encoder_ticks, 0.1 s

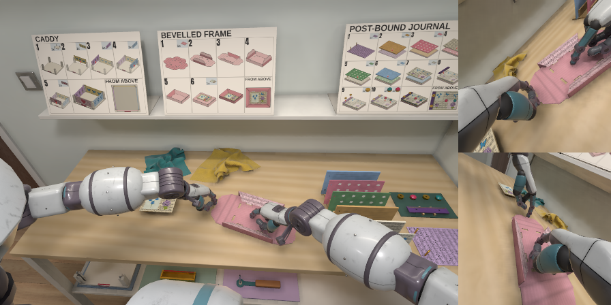R joints 55 69 -66 111 61 -31 5, 588 -286 806, 5 5 -100, 76 64 7, 0, tips 44 95 117, 39 141 148, 7 50 80. L joints 76 33 -83 107 38 -70 55, 627 -17 824, -14 6 -99, -92 37 15, 0, tips 45 -96 117, 39 -138 149, 8 -50 80. Torso joints 511. Base. Camera 35 -251 1653, 75 13 -65, 13 -99 -5
2678,2833,1294,3315,2738,1694,2099,0,44,95,117,39,141,148,7,50,80,2912,2424,1106,3262,2484,1250,2676,0,45,-96,117,39,-138,149,8,-50,80,511,0,0,2048

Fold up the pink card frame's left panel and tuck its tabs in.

2679,2821,1289,3304,2732,1674,2099,0,43,96,117,41,135,150,7,50,80,2913,2408,1105,3255,2487,1241,2675,0,45,-96,118,40,-136,150,8,-50,80,510,0,0,2048
